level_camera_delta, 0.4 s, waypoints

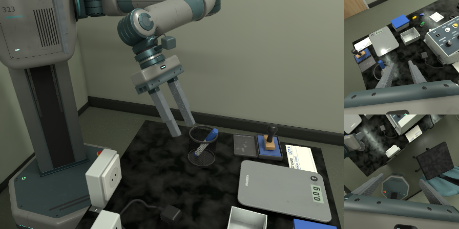R -297 217 586, 0 100 -1, -87 0 -49, 128. L 29 407 590, 42 85 -32, -61 0 -79, 49. Camera 584, 0 53 85, 100 -1 0

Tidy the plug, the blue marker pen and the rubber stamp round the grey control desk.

R452498518501500500500 L480515427515497521503
